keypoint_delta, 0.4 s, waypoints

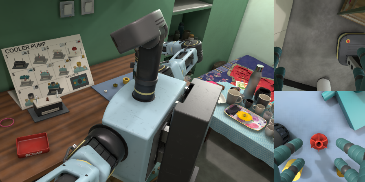R 88 757 1260, 0 100 1, 11 1 -99, 50, tips 19 -33 131, 19 33 131, -19 33 131, -19 -33 131. L -399 590 314, 0 100 0, 44 0 90, 112, tips 19 66 131, 19 -66 131, -19 -66 131, -19 66 131. Base. Camera 811, 6 55 84, 99 -11 0

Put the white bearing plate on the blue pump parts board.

R441449464492501502505500495t500500500i500501500m500500500r500499500 L500500499500500501500500501 B500500500
